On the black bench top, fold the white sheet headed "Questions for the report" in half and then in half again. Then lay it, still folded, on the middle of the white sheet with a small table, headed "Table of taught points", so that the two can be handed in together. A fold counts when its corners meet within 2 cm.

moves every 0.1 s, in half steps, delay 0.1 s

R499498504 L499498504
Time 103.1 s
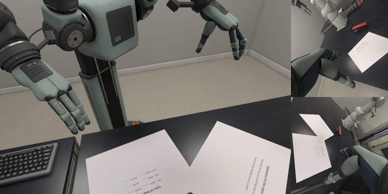C537 R454552316500600500582500443080t513490603i518589604m503590605r489590602e450464374 L542544357500600500418500557080t513510603i518411604m503411605r489410602e522483437

Rt500499500i500502500
Rt500493497i500508496m500505498r500502499
Rt500486493i500515492m500511494r500508496
Rt499483489i500519487m500517488r500512493
Rt500486489r500518488
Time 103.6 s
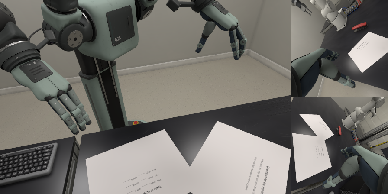C537 R454552316500600500582500443080t512477597i518601598m503600599r489597599e450464374 L542544357500600500418500557080t513510603i518411604m503411605r489410602e522483437

Rt499492493i500509492m500509493r500513490
Rt501496496i500504496m500506496r500508493
Rt501498498r500503497
Rm500502498r500502498
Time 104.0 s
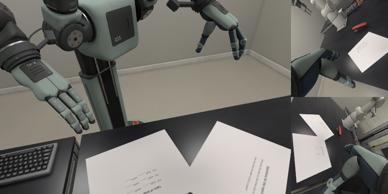C537 R454552316500600500582500443080t513469590i518610590m503610592r489610588e450464374 L542544357500600500418500557080t513510603i518411604m503411605r489410602e522483437

Ri500500499 Lt506497501i500497499m500499500
Lt531478501i501492497m500492499r500497499
Lt549452489i503479488m500481496r499489496
Lt542431472i504474481m500470487r497477487
Lt509425461i504477481m500471483r496474483
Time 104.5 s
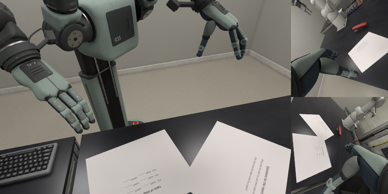C537 R454552316500600500582500443080t513469589i518610590m503611591r489611587e450464374 L542544357500600500418500557071t554481600i520397598m503397603r489403600e522483437

Lt489446469m500485489
Li501494493m500492492
Lt488491496m500496495r499496496
Rr500499501 Lt492496499i500497497m500496497
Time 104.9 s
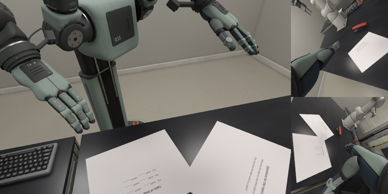C537 R454552316500600500582500443080t513469589i518610589m503611591r489611587e450464374 L542544357500600500418500557026t552416564i522382585m503374588r485380584e522483437

R510502503498496499500t499501500i500499501m500499501e513506491 L502502509500502500500t495497499
R524506503498488501500e531516484 L503504518500506500500
R551516504497474503500e543524479 L505510533498512499500i500499499m501500500
R580526504495460503500e544528477 L509516550498518499500t500499499i500499499
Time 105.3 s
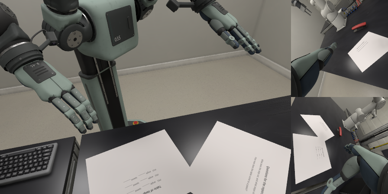C537 R457553315499600499585500448080t512469589i518609590m503610591r489610588e455467371 L542545359501600500419500559025t547413563i522380582m503371586r485378582e526482440

R605534504491448502500e536526477 L511522563500526500500
R619538506489442501500 L511524572500530500500i500499499m500500499
R625540506489438501500 L511526580500532500500t499500500
R628542504489436501500 L512528584499532502500t501500500m499500500
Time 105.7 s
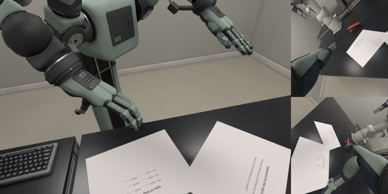C537 R479561316499600493599500483080t512470589i518609590m503610592r489610588e464473366 L544550372501600500432501573024t547413562i522379581m504372588r485378582e538482457

R630542503488436499500 L514530585499532502500t500500501m500501500
R629542505488436497500 L514530583500532500500
R626542504491436495500 L514530583500532500500t499500500
R626542502491434493500 L512530582502534501500t501500500m500496495
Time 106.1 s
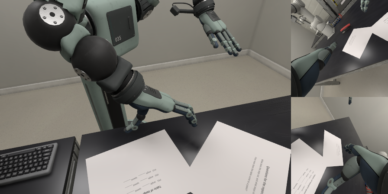C537 R506570316504599486595501530080t512470589i518609590m503610592r489610588e473485359 L547556389500600499451501587023t547413563i522379581m504376591r485378582e548487477

R624542501490438493500 L512530582502534501500t500500499e533550598
R620544502490440493500e517594438 L513530580500532500500
R612548502491448493500e507608431 L513530580500532500500
R598550500496462493500e499622437 L512528576502530501500
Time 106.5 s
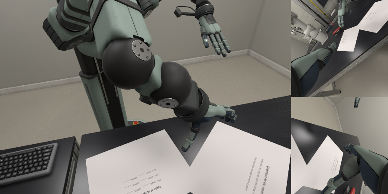C537 R533579317514598484573501569080t512470589i518609590m503610592r489610588e477504346 L550563406500600499473501596023t546413562i522379581m504374589r485378582e552497499

R581554500497476495500e497632449 L510524569502528501500t500500501m500501500
R565556497497488497500 L508522562500526500500m500497496
R549550495 L506520554500522500500
R532536497 L505514541500516500500
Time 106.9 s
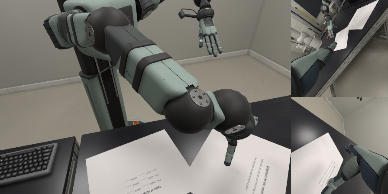C537 R550591317519597485561501579080t512470589i518609590m503610592r489610588e477530339 L552568420500600499493501600023t547413563i522379581m504375590r485378582e551506513

R517520499 L504508524502510499500m500497496
L499502510t501500500
L498500501500500500500m500501500
Lm500497497
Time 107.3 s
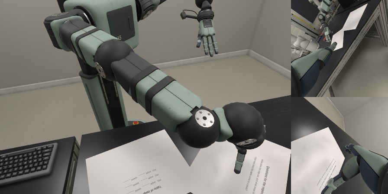C537 R554595316519597485561500579080t512470589i518609590m503610592r489610588e477536339 L553570424500600500499500600024t547413563i522379581m504374589r485378582e550508516

Lt499499500
L498498501
R497500503 Lt500500499m500500499
R495508503 Lt501500500m500500499
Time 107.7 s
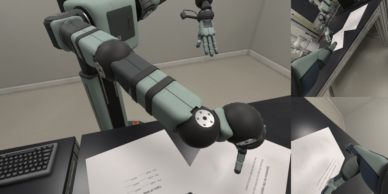C537 R554595316519597485561500579080t512470589i518609590m503610592r489610588e477536339 L552570424500600499499501600024t547413563i522379581m504372587r485378582e550508516

R495518503 Lt501500500
R498532501 Lm500501500
R498546501501502498500 Lt499500500m500497496
R497554503
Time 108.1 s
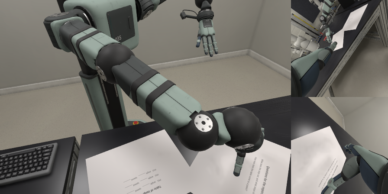C537 R554600316519597485561500579080t512470589i518609590m503610592r489610588e477542340 L552570424500600499499501600023t548413562i522379581m504376591r485378582e550508516

R497548503
R497538503
R495526503
R497514503
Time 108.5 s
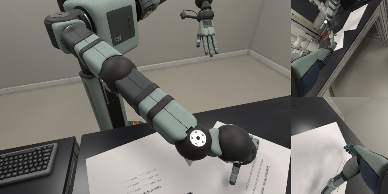C537 R554610316520597485561499579080t512470589i518609590m503610592r489610588e477548341 L552570424500600499499501600024t547413562i522379581m504374589r485378582e550508516

R497506503
R498502501
R496502501 Lm500501500
R495502503 Lm500497496
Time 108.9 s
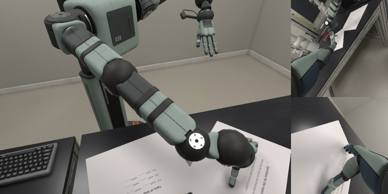C537 R555612316520597485561499579080t512470589i518609590m503610592r489610588e477549342 L552570424500600499499501600024t547413562i522379581m504374589r485378582e550508516

R495502503
R496502501
Lm500497496
R497502503t501500501
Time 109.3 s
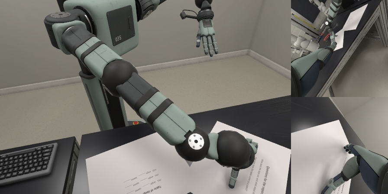C537 R555612316520597485561499579080t512470589i518609590m503610592r489610588e477550342 L552570424500600499499501600024t547413562i522379581m504374589r485378582e550508516

Lm500501500
Lm500497497
R495502509501504502500i500500501
R498502516503510503500
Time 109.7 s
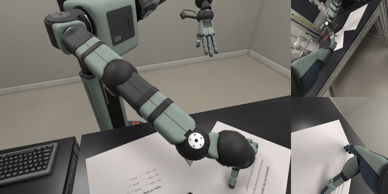C537 R555612316519597485562500578080t512469590i518610590m503610592r489610588e477549342 L552570424500600499499501600024t547413562i522379581m504373588r485378582e550508516

R500502529507518506500 Lm500500499
R501504540510524509500 Lm500500499
R500504546512528510500t502500500
R498506545512530510500i501499500 Lm500501500
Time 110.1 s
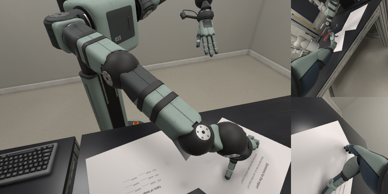C537 R555612323512598487574500568080t511469590i517610591m503610592r489610588e480540343 L552570424500600499499501600024t547413562i522379581m504374590r485378582e550508516

R498506543514532510500 Lm500497496
R498504543514530510500t503501500
R498504543514530508500i501499501
R497504541512530508500t503501501
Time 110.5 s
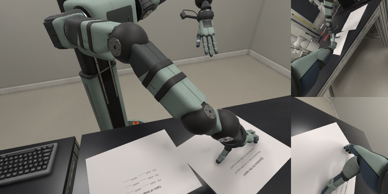C537 R555613331504600495587499550080t513469589i518609590m503610591r489610588e486528349 L552570424500600499499501600024t547413562i522379581m504374589r485378582e550508516

R497504532510524507500
R497504524507516504500m501500501
R498506514505508504500
Rt501501501 Lm500501500
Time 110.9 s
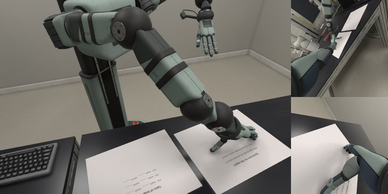C537 R556612336501600500592499539080t514469590i518609591m503610591r489610588e487523351 L552570424500600499499501600024t547413562i522379581m504374589r485378582e550508516

R495506503m501500501 Lm500497496
Rt500501501i500500499
Rt499502502i500498502m501498502r500499501
R495504503499500502500i499499501m501499501r500495504 Lm500497496
R495502503t499509506i499495504m500496502r500494505
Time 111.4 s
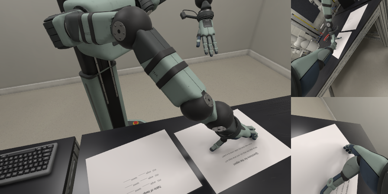C537 R556612336500600500592500538080t513470590i518608592m503610592r489609590e487523351 L552570424500600499499501600024t547413562i522379581m504374589r485378582e550508516

Rt500517510i499490505m500493503r500494504 Lm500501500
R498500501t500521512i499487507m501491504 Lm500497497
Rt500520511i500488506
R496506501t500518509i500491504m500496502r500499501
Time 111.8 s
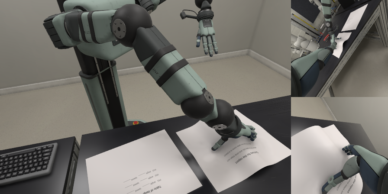C537 R556611336500600499592501538080t513479596i517599597m503602595r489603594e488522352 L552570425500600499499501600024t547413562i522379581m504373588r485378582e550508516

R495506503t501518508i500492503m500497502r500498502 Lm500500499
R497506503t501518507i500493503m500497502r500497502 Lm500500499
R498506501t501519506i500493503m500496502r500497503
R498504501t501519505i500493503m500496502r500496503 Lm500501500
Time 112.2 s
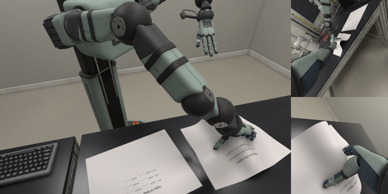C537 R555610336499600499592501538080t513486601i517593600m503599597r489600596e488521352 L552570424500600499499501600024t547413562i522379581m504374590r485378582e550508516

R498504501t501519504i500492503m500495502r500496503 Lm500497496
R498504501t501518504i500493503m500496503r500496502
Rt501517503i500494503m500496503r500497502
R497508503t500518502i500490504m500491505r500495503
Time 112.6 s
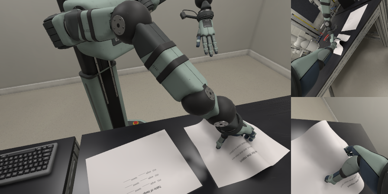C537 R555609336499600499592502538080t513496604i517586603m503593601r490596599e488520352 L552570424500600499499501600024t547413562i522379581m504374589r485378582e550508516

Rt500514503i500493504r500493503
Rt500506501i500497502m500496503r500491502
Rt500502501m500497502r500491501
Rt500499500i501500500m500499501r500493500
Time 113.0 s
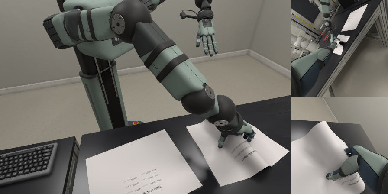C537 R556609336500600499592501539071t512500605i517582606m503586605r490586602e487520352 L552570424500600499499501600024t547413562i522379581m504374589r485378582e550508516

Rt500502500i501497500m500495501r500494500 Lm500501500
Rt500501500i501498500r500494500 Lm500497496
Rt501500500i500499500m500497500
Rt500502500i500499500m500497500r500497500
R492510500t500508501i500495501m500495501r500498500 Lm500497496
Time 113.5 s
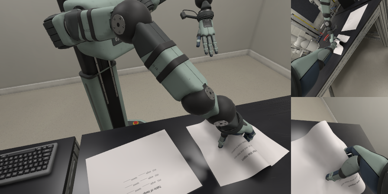C537 R556609336500600499592500539071t512499605i517580606m503584605r490578602e487520352 L552570425500600499499501600024t547413562i522379581m504374589r485378582e550508516

R492506500t501516501i500491501m500493501
R494502498502500501500t501526500i500485501m500490501 Lm500501500
R494498498t502527498i500485500m500491500r500499500 Lm500497497
R496494501502500499500t501522496i500488499m500493499r500497500
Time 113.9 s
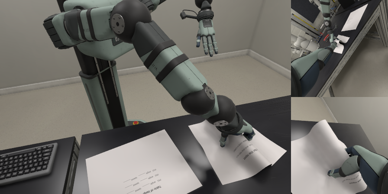C537 R555608336500600500592500539040t513518606i517568607m504575605r490577602e487520352 L552570424500600499499501600023t547413562i522379581m504375591r485378582e550508516

R498488501t501515495i500491498m500493499r500495500
R498482501t500502498i500497498 Lm500500499
R498478501t499493501i500500499m500494500r500493500 Lm500500499
R498478501t499482503i501507501m500498501r500495500
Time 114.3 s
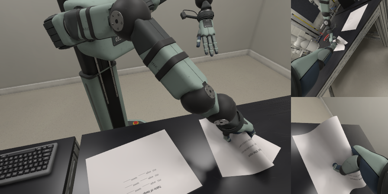C537 R556605336500600501592499538023t514528602i517561605m504568605r490571602e487517352 L552570424500600499499501600024t547413562i522379581m504374589r485378582e550508516

R498480501t499487502i501503501m500496501r500493500 Lm500501500
R498480501t500491501i500502500m500498500r500496500 Lm500497496
R498478501t499500500i500498500m500499500r500499500
R496478501t500502500i500497500m500497500r500498500
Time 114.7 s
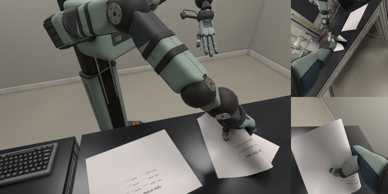C537 R556601336500600501592499538037t513515604i518564605m504565605r490565602e486514353 L553570424500600499499501600023t547413562i522379581m504375590r485378582e550508516

R496478499t500507499i500496499r500494500
R498480499t501517496i500491498m500495499r500493500
R498480499t502526492i499486497m500492498r500494500
R498480501t503524492i499486497m500492498r500496500
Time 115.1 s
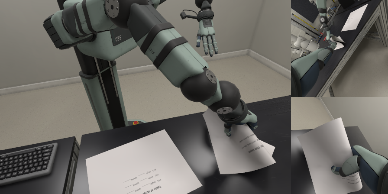C537 R555597336500600501592499538014t513531601i517555604m504559604r490559602e486511353 L553570424500600499499501600024t547413562i522379581m504374589r485378582e550508516

R498480501t502516494i500489497m500492498r500495500 Lm500501500
R498482501t501509497i500492498m500494499r500495500 Lm500497496
R498480499t501508497i500491497m500495499r500495500
R496476499t501509496i500489497m500495499r500495500
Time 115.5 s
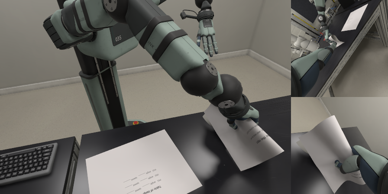C537 R556593336500600501592499539000t514540599i517551604m504551603r490553602e485508354 L553570424500600499499501600024t547413562i522379581m504374590r485378582e550508516

R496474501500504500500t501510495i500488496m500495499r500496500 Lm500497496
R494478507499518504500t501511495r500497500
R490482512498536506500i499487495m500496499r500497500 Lm500501500
R484488519500554508500t501512494m500496499 Lm500497497
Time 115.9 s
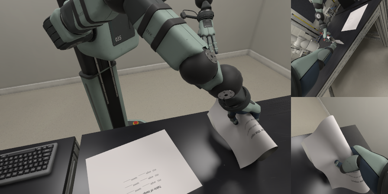C537 R555589337498600500596502526000t515541599i518550604m504549603r490549602e485502358 L552570424500600499499501600023t547413562i522379581m504374590r485378582e550508516

R482490520499566510500t501512494m500495499r500498500
R482494520499568512500t501513494i498486495
R482494520501568511500r500499500e502466552 Lm500500499
R483494518503570511500m500495498r500499500e495472534 Lm500500499
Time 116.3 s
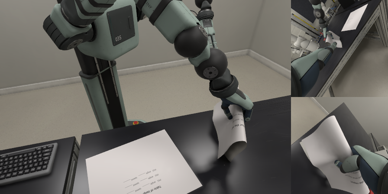C537 R551588341491600503597509479000t514541600i517550605m503548604r490547602e486491371 L553570424500600499499501600025t547413562i522379581m504372587r485378582e550508516

R481494517503570511500i500485494r500498500e494480523
R479494517505570512500t502512495i500486495e496488513 Lm500501500
R481494517506568510500t502511495m501496499e500494515 Lm500497496
R481494517508570508500t501510496
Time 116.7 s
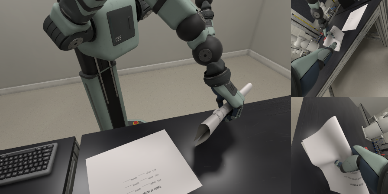C537 R547587345487598512574518435000t513540601i517550605m503548604r490545602e484488375 L553570424500600499499501600023t547413562i522379581m504376591r485378582e550508516

R479496517509570507500t501509497i500487496r500499500e506504508
R479494517509570507500t501507497i500488496m500497499e504506499
R479494517509568505500t501506498i500489497r500499500
R481494516509560505500t500504499i500491497m500498499r500499500
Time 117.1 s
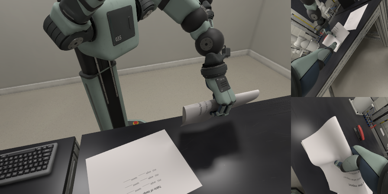C537 R544586349492597524533525409000t514540601i517550606m503547605r490544602e485488376 L553570424500600499499501600024t547413562i522379581m504374589r485378582e550508516

R482496512508550502500t500502499i500492497
R490498507504530501500t500501500i500493498m500499500r500499500
Rt500499500i500495498 Lm500501500
Rt500499501 Lm500497496
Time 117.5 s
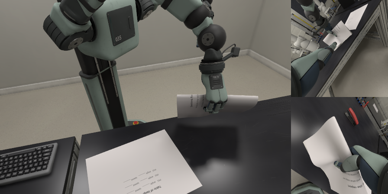C537 R542585351498596528510529405000t513538602i518548605m503547605r490543602e485488376 L553570424500600499499501600023t547413562i522379581m504374590r485378582e550508516

Rt500499501i499497499
Rt500499501m500501500
Rt500499500m500501500 Lm500497496
R494498498t500499500i500499500r500499500
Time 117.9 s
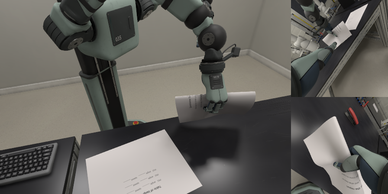C537 R542585351497596528510528405000t513535604i517547605m503547605r490543602e485489376 L553570424500600499499501600024t547413562i522379581m504374589r485378582e550508516

Lm500501500
Rt500499500 Lm500497497
hold
hold
